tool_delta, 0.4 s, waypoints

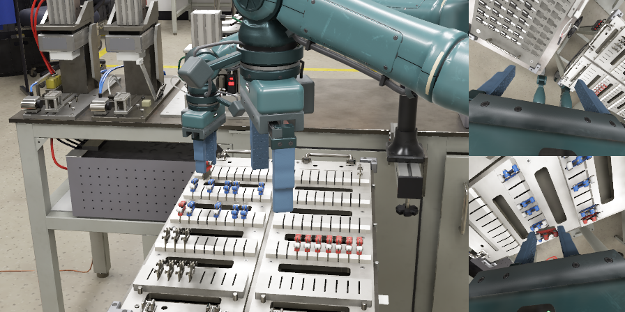R -72 547 1360, 0 100 1, -38 0 -92, 39. L 33 314 730, 0 100 0, -16 0 99, 110. Base. Camera 1432, -1 37 93, 100 2 0

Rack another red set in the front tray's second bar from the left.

R554557494500500592461 L500500500 B500500500
